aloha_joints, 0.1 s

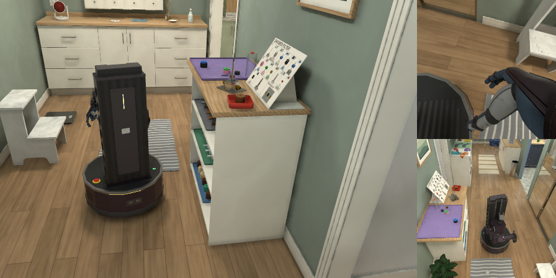R joints 123 10 -98 108 129 -62 42, 288 116 473, -52 -20 -83, 46 76 -47, 75, tips 13 -4 104, 20 83 105, 5 83 105, -8 34 55, -18 33 50. Torso joints 21. Base. Camera -1882 354 1463, 79 -41 -46, -44 -90 5
[2.148, 0.183, -1.708, 1.891, 2.253, -1.078, 0.730, 0.92, 0.013, -0.004, 0.104, 0.020, 0.083, 0.105, 0.005, 0.083, 0.105, -0.008, 0.034, 0.055, -0.018, 0.033, 0.050, 0.021, 0.000, 0.000, 0.000]

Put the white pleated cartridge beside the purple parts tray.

[2.088, 0.265, -1.769, 1.886, 2.166, -1.097, 0.630, 0.92, 0.013, -0.004, 0.104, 0.020, 0.083, 0.105, 0.005, 0.083, 0.105, -0.008, 0.034, 0.055, -0.018, 0.033, 0.050, 0.021, 0.000, 0.000, 0.000]
